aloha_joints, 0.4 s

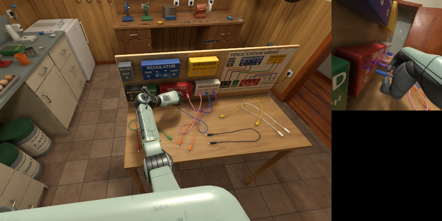R joints -99 40 60 -64 -83 100, 178 739 98, 38 42 -82, 91 0 42, 8, tips 22 37 129, 23 76 131, 8 53 89, -14 49 79. Torso joints 639. Base. Head 83 48. Camera 39 79 757, 8 66 -74, 99 -12 0
[-1.725, 0.694, 1.055, -1.116, -1.445, 1.748, 0.07, 0.022, 0.037, 0.129, 0.023, 0.076, 0.131, 0.008, 0.053, 0.089, -0.014, 0.049, 0.079, 0.639, 0.000, 0.000, 0.000, 1.452, 0.839]

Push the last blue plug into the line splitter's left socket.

[-1.729, 0.695, 1.055, -1.118, -1.449, 1.749, 0.00, 0.022, 0.042, 0.129, 0.024, 0.066, 0.131, 0.008, 0.053, 0.089, -0.014, 0.048, 0.079, 0.639, 0.000, 0.000, 0.000, 1.451, 0.839]
